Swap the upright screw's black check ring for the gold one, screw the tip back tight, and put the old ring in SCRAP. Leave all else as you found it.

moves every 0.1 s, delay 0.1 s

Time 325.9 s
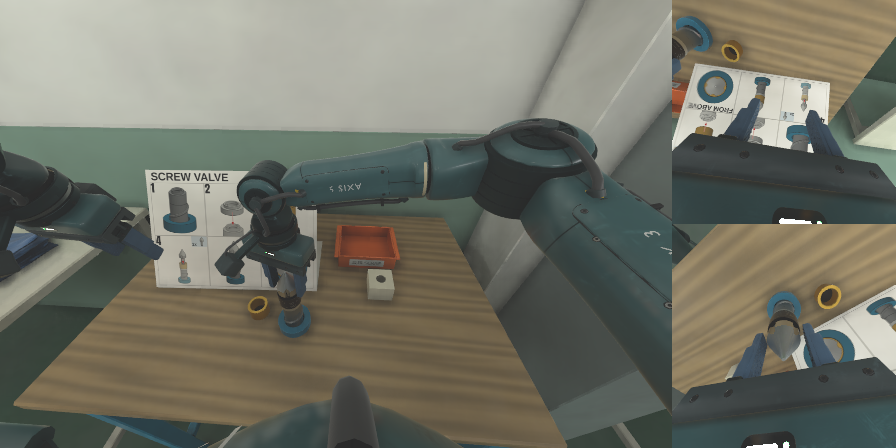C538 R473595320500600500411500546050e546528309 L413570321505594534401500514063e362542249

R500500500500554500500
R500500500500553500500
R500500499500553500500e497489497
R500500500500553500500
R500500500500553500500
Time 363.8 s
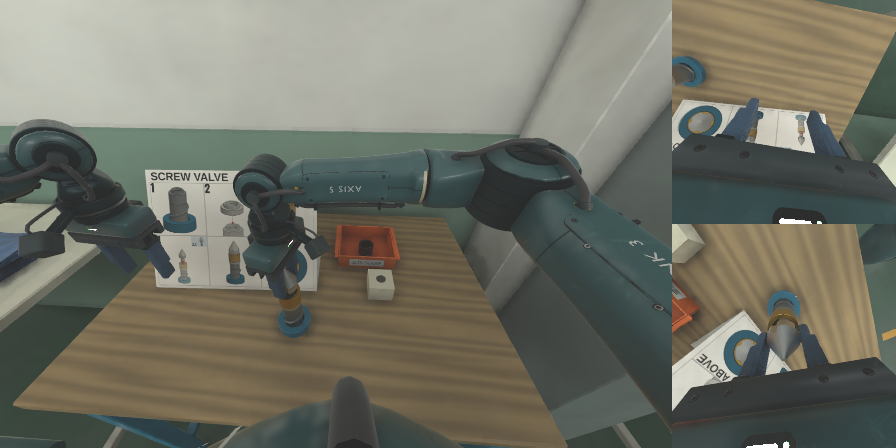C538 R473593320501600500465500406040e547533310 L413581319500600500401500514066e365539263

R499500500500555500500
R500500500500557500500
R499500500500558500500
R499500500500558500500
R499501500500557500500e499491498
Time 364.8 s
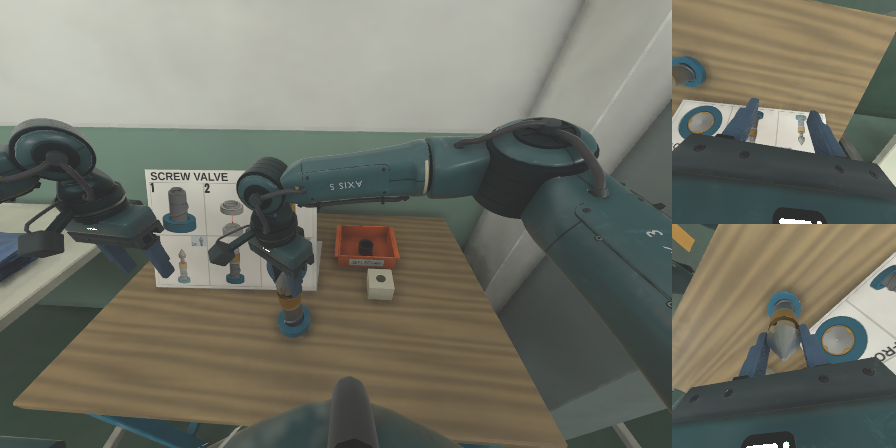C538 R473594321500600499427500568040e546527309 L413581320500600500401500514066e365539263

R499501500500557500500
R499501500500558500500
R499501500500558500500e495489497
R498501500500557500500
R498501500500557500500
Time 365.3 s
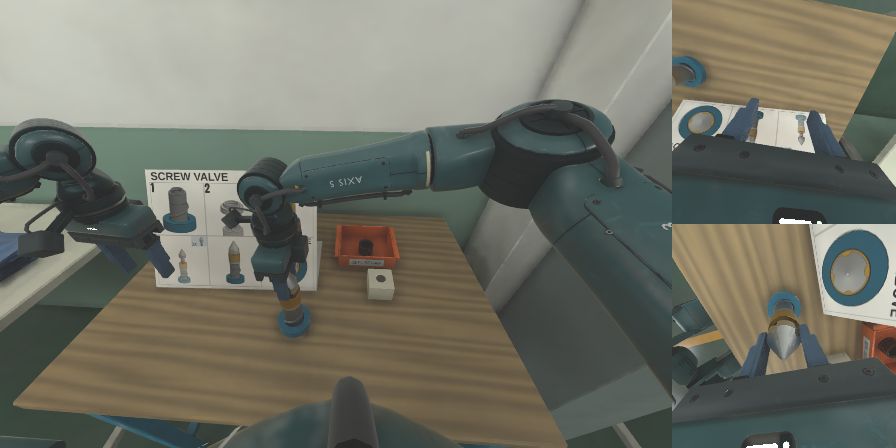C538 R473594320499600500522500598040e546523307 L413581320500600500401500514066e365539263

R498501500500558500500
R499501500500558500500
R499501500500557500500e493486494
R499500500500557500500
R499500501500557500500
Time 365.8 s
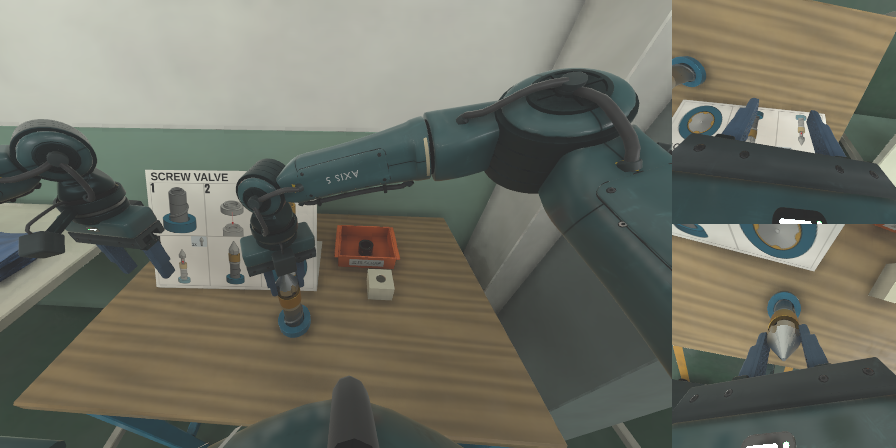C538 R473594320500600501595500531040e543517305 L413581320500600500401500514066e365539263

R499500501500558500500
R499500501500558500500
R500500501500558500500
R500500501500557500500
R500500501500557500500
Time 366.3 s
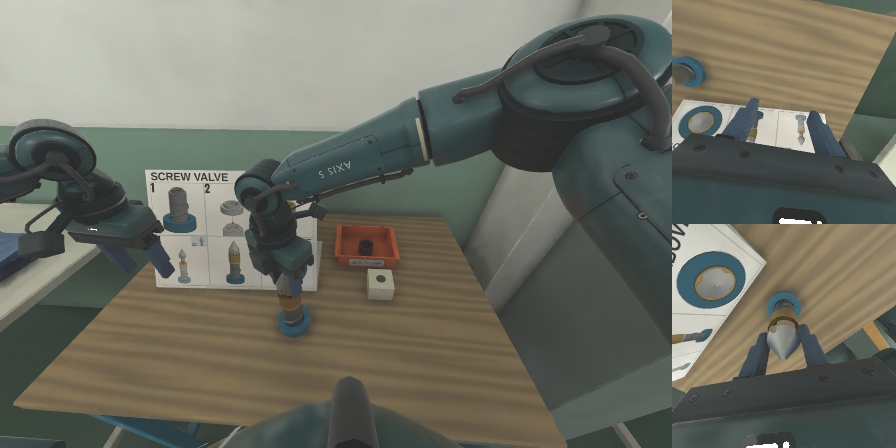C538 R473594320500600500575500433040e540510302 L413581320500600500401500514066e365539263

R500500501500554500500
R500500501500535500500
hold
R500500500500502500500 L500500500
hold
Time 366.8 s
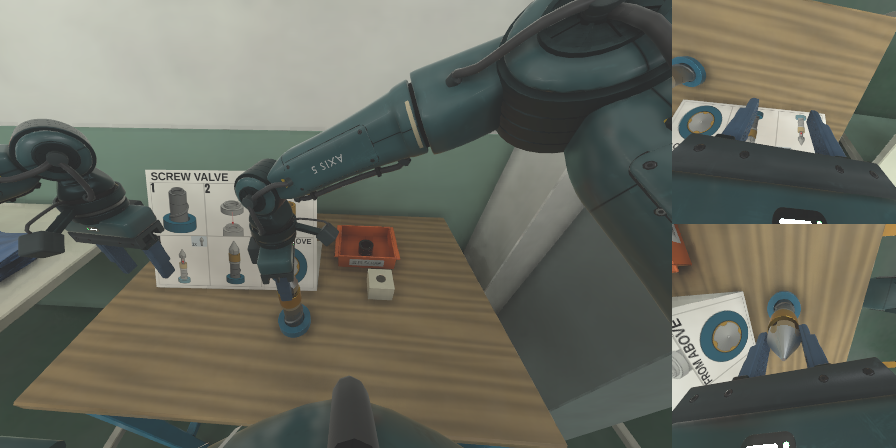C538 R473594320500600500512500401040e536506298 L413581320500600500401500514066e365539263

hold
R500500500500497500515
R500500500500491500510
R500500500500473500500
R500500500500455500500
R500500500500446500500
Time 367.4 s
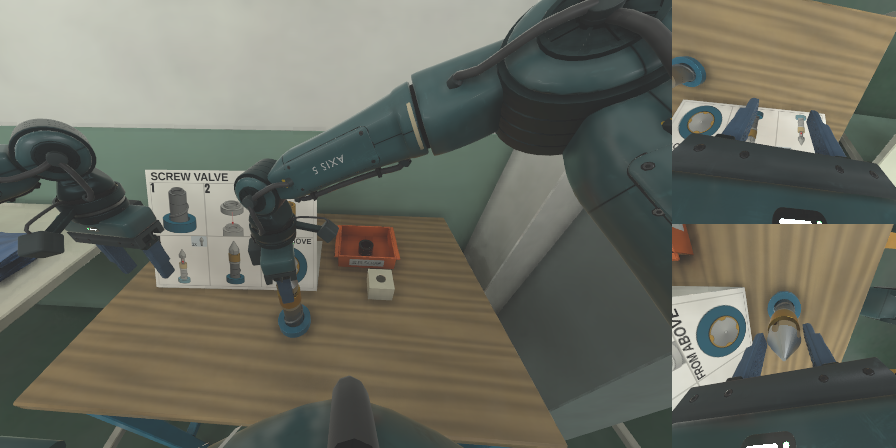C538 R473594320500600500529500404050e537507299 L413581319500600500401500514066e365539263

R500500500500444500500
R500500500500444500500
R500500500500444500500
R500500500500444500500e505510505
R500500500500444500500
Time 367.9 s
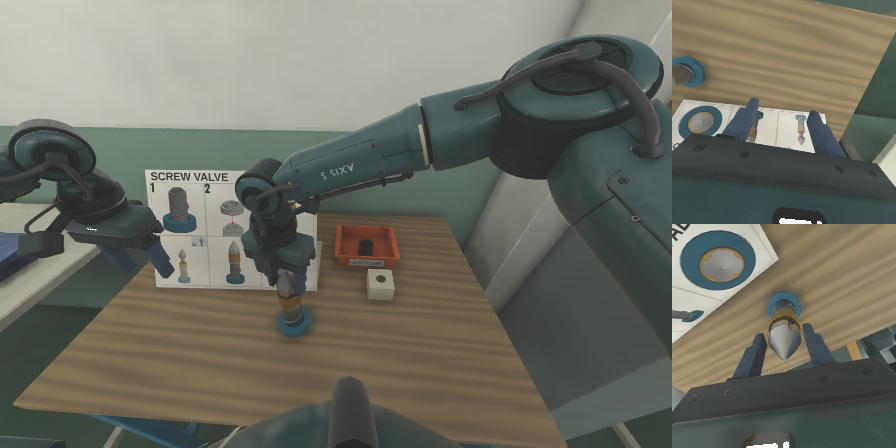C538 R473594320500600500596500473050e542514304 L413581319500600500401500514066e365539263

R500500500500444500500
R500500500500444500500
R500500500500444500500
R500500500500444500500
R500500500500444500500
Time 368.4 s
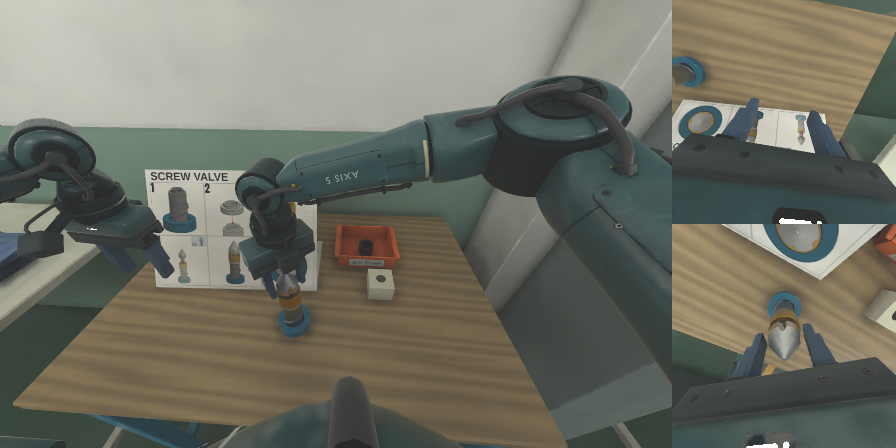C538 R473594320500600500574500567050e544520306 L413581319500600500401500514066e365539263

R500500500500444500500
R500501500500444500500
R500500499500444500500e502507502
R500500500500445500500
R500500500500444500500
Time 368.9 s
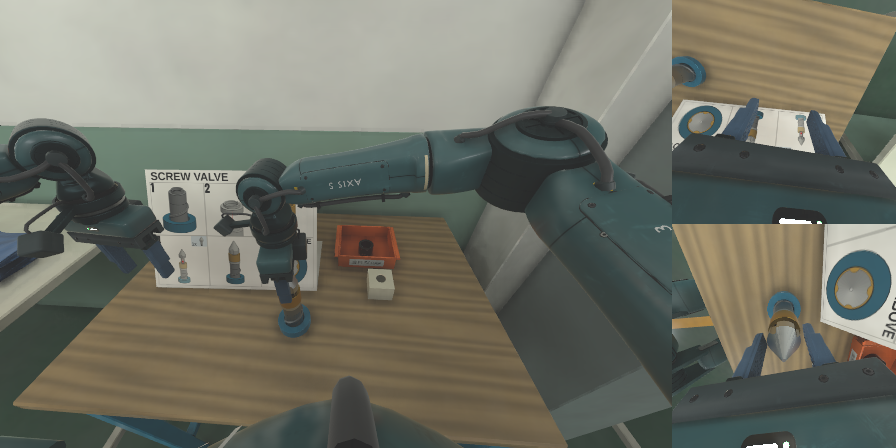C538 R473594320500600500482500598050e546525308 L413581319500600500401500514066e365539263

R500500500500444500500
R500500500500444500500
R500500500500444500500
R500500501500444500500
R500500500500444500500e500504501
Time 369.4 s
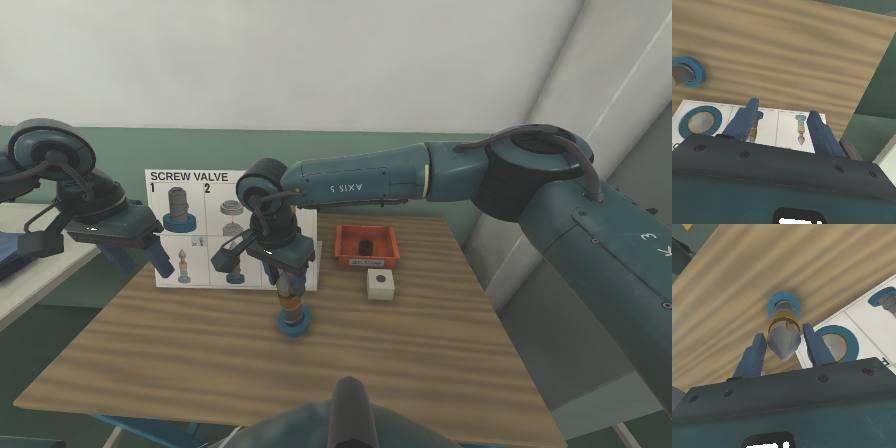C538 R473594320500600500407500536050e547530309 L413581319500600500401500514066e365539263

R500501500500448499500
R500500500500467500500
R500500500500487500500
hold
hold
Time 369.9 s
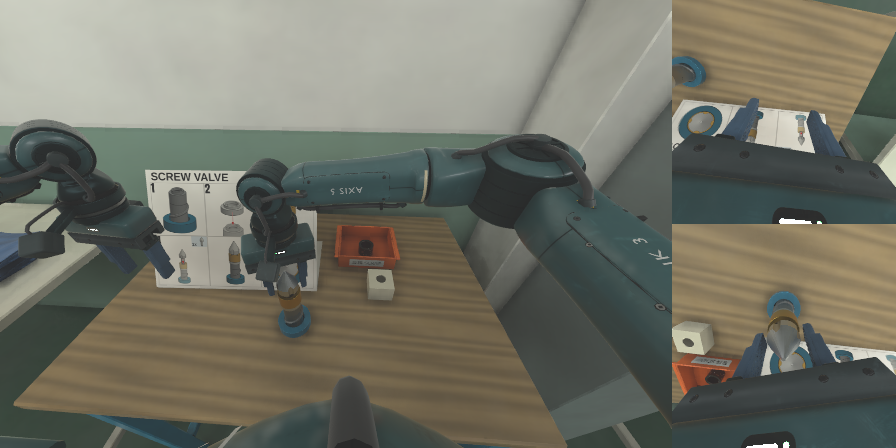C538 R473594320500600500405500467050e547532309 L413581319500600500401500514066e365539263

R500500500500503500479
R500500500500509500500
R500500500500528500500
R500500500500546500500
R500500500500556500500
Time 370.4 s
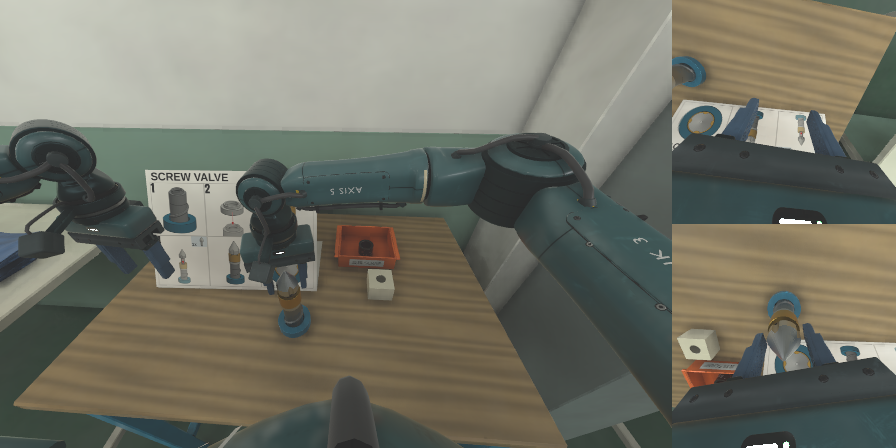C538 R473594320500600500401500485050e547531309 L413581319500600500401500514066e365539263

R500500500500557500500
R500501500500558500500e499491498
R499500499500558500500
R499500499500558500500
R499500499500557501500
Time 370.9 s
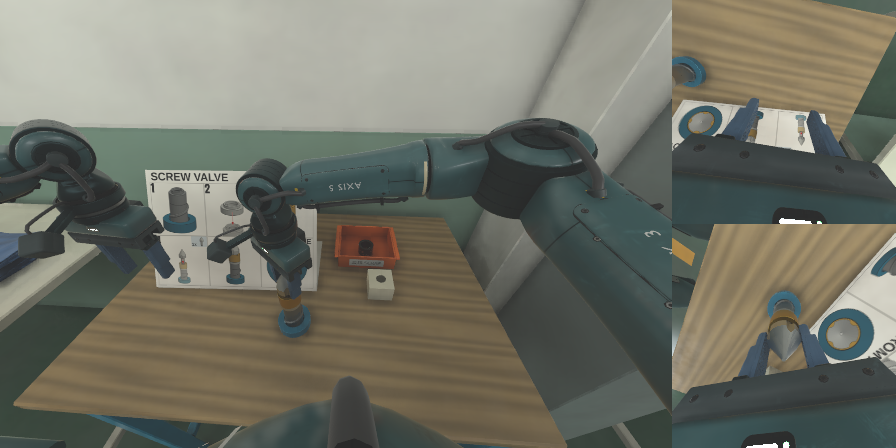C538 R473594320500600500436500577040e546527309 L413581319500600500401500514066e365539263

R499500500500557501500
R499500500500558500500
R499500500500558500500e497488496
R499500500500557500500
R499500500500558500500
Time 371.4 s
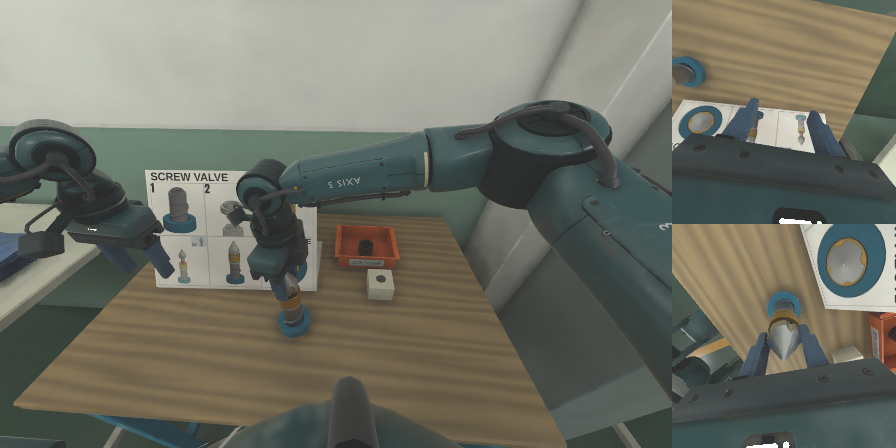C538 R473594320500600500534500594040e545523307 L413581319500600500401500514066e365539263

R499500500501558500500
R499500500500558500500
R499501500500558500500
R500501500500557500500
R500501500500557500500e493485493
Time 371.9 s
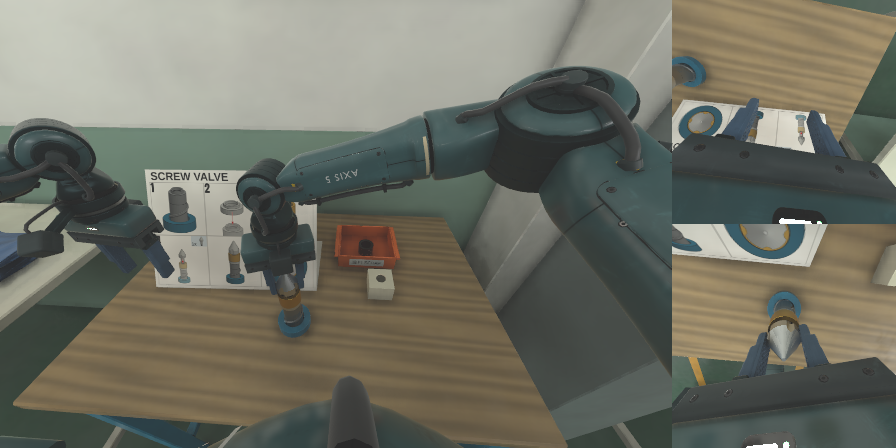C538 R473594320500600500599500517040e543517305 L413581319500600500401500514066e365539263

R500501500500558500500
R499501500500558500500
R499501500500558499500
R499501500500554500500
R499501500500534500500
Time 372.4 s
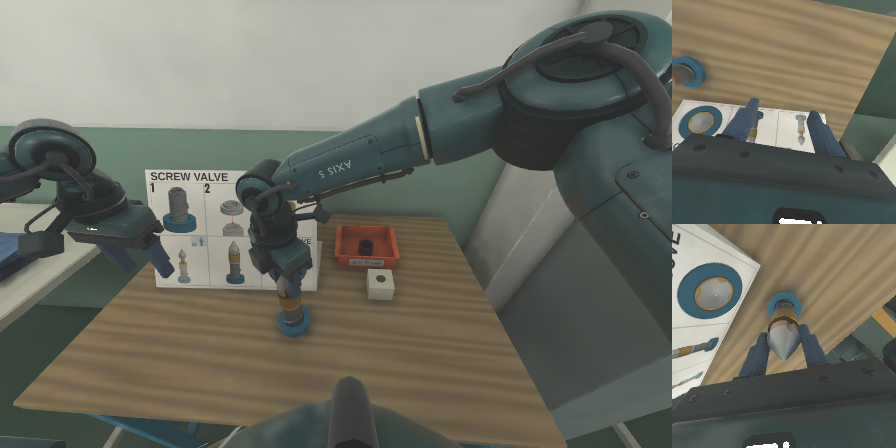C538 R473594320500600500564500423040e539510301 L413581319500600500401500514066e365539263

R499501500500513500500
hold
hold
R499500500500496500515
R500500500500490500510
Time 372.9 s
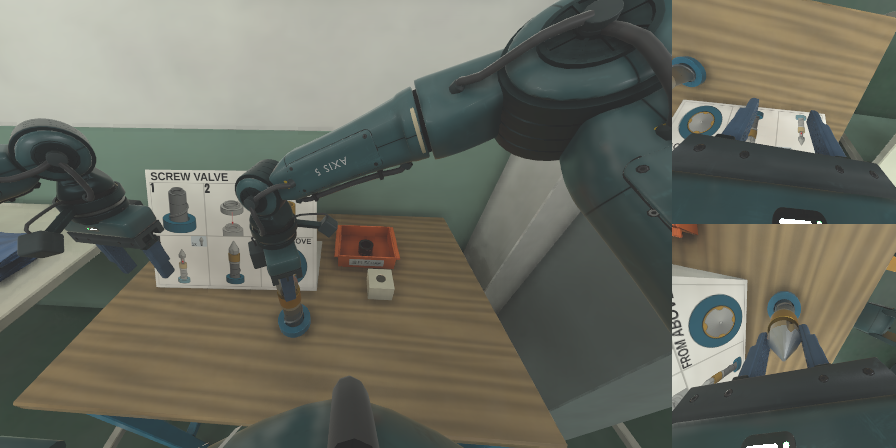C538 R473594320500600500538500407040e538508300 L413581319500600500401500514066e365539263

R500500500500474499500
R500500500500457500500
R500500501500448500500
R501500500500446500500
R500500500500447500500
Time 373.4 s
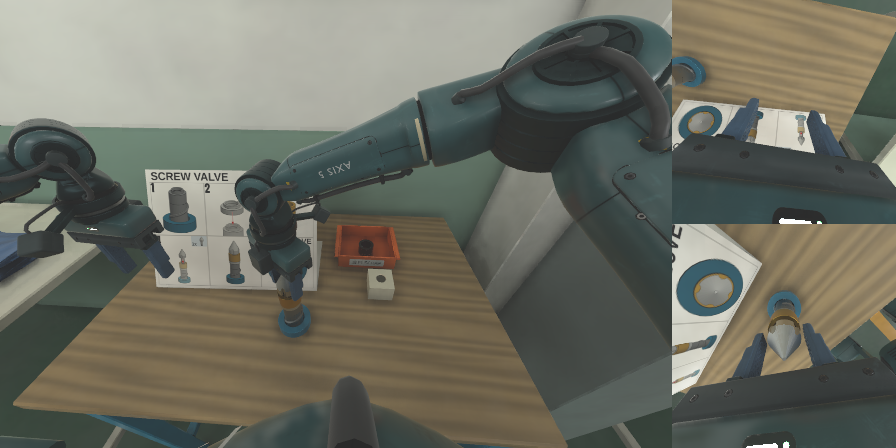C538 R473594320500600500581500441050e541512302 L413581319500600500401500514066e365539263

R500500500500447500500
R500500501500447500500
R500500500500446500500
R500500500500446500500
R500500500500447500500
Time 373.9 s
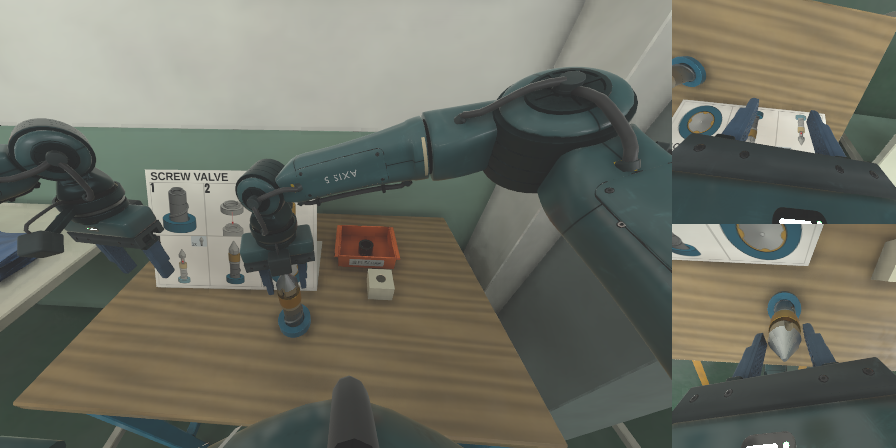C538 R473594320500600500594500533050e544518306 L413581319500600500401500514066e365539263

R500500500500447500500
R500500500500446500500e503506502
R500500499500446500500
R500500500500447500500
R500500500500447500500
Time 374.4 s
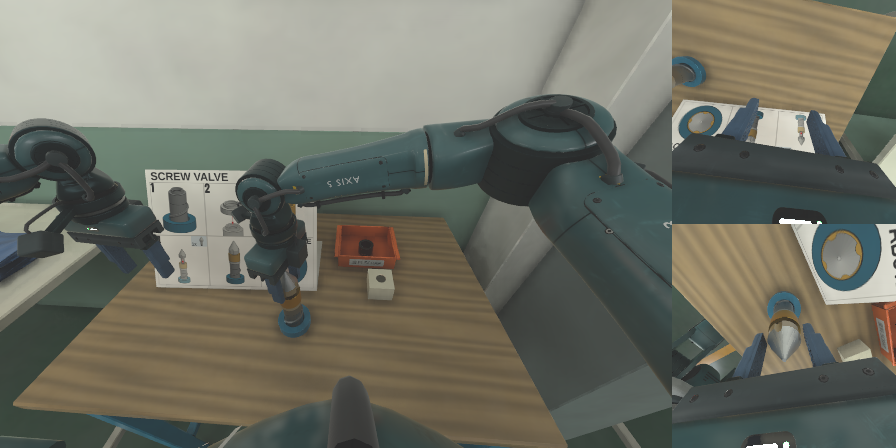C538 R473594320500600500525500597050e545523307 L413581319500600500401500514066e365539263

R500500500500446500500
R500500500500446500500
R500500500500447500500
R500500500500447500500
R500500500500447500500
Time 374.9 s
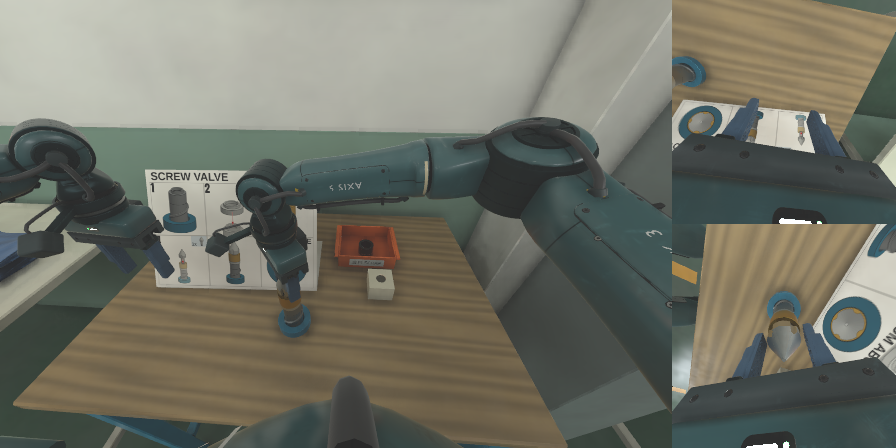C538 R473594320500600500435500576050e546528309 L413581319500600500401500514066e365539263

R500500500500446500500
R500500501500446500500
R500501501500447499500e500502500
R500500500500447500500
R500500499500446500500
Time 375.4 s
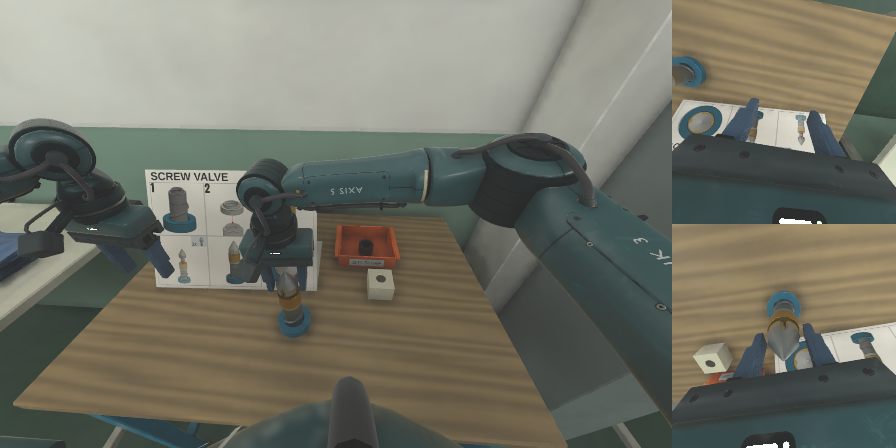C538 R473594320500600500401500489050e547531309 L413581319500600500401500514066e365539263

R500500500500450500500
R500500501500468500500
R500500500
hold
hold
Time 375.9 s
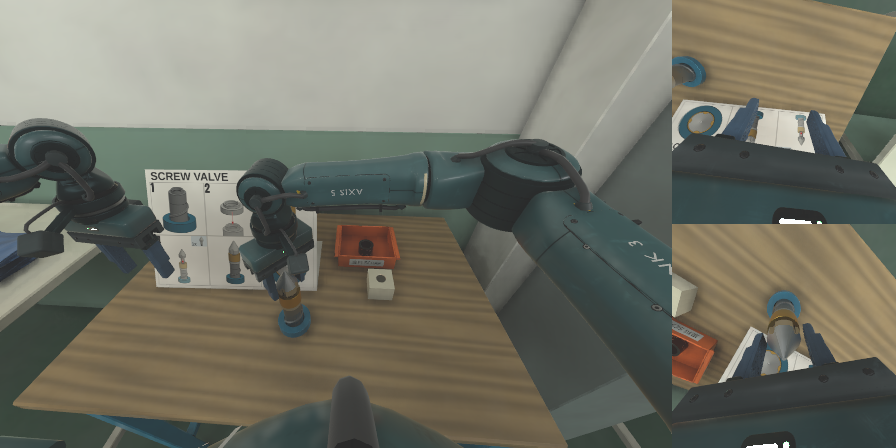C538 R473594320500600500429500429050e547533310 L413581319500600500401500514066e365539263

R499501500500503499479
R499501500500509500500
R500500500500527500500
R500500499500546500500
R500500499500556500500
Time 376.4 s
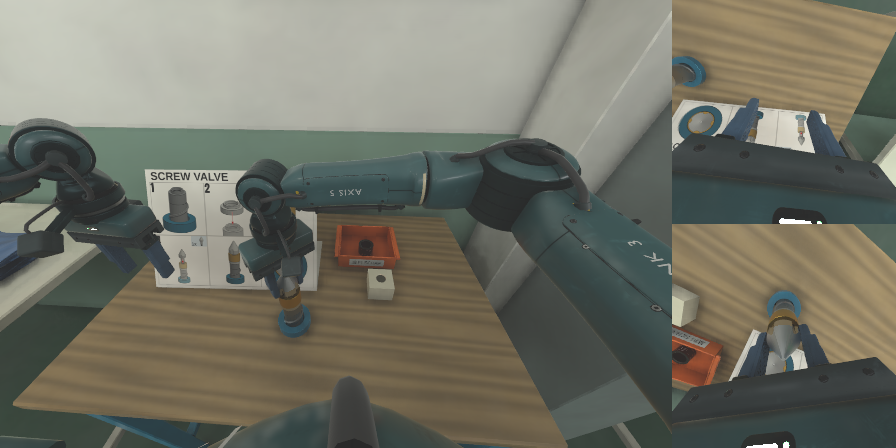C538 R473594320500600500418500443040e547533310 L413581319500600500401500514066e365539263

R500500499500557500500
R499500499500557500500
R499500499500558500500e499490498
R499500499500558500500
R498500499500557500500
